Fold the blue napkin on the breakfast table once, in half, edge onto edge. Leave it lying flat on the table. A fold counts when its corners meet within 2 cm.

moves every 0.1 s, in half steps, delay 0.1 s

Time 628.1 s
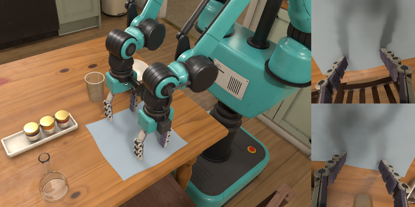C542 R482656408500600500420500440074e528523462 L507656372500600500580500560074e569524408

hold
R502498501
hold
L501496503
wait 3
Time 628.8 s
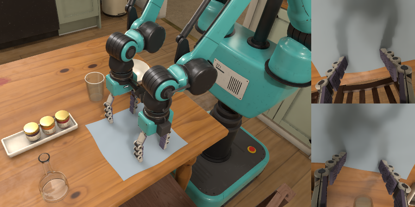C542 R482657408500600500420500440074e527524462 L507657372500600500580500560074e568524408

hold
hold
R502500501 L501500503
R502502501 L501502503
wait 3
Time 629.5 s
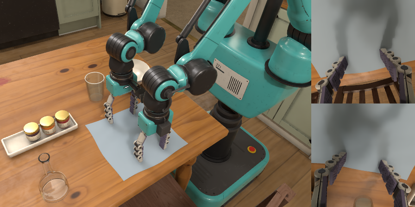C542 R482657408500600500420500440074e527524461 L507657372500600500580500560074e568524408

hold
L500498500
hold
L501500498
hold
hold
R500500500 L500502500
R500502500 L500504500
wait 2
R500502500500500500490 L501504498500500500490
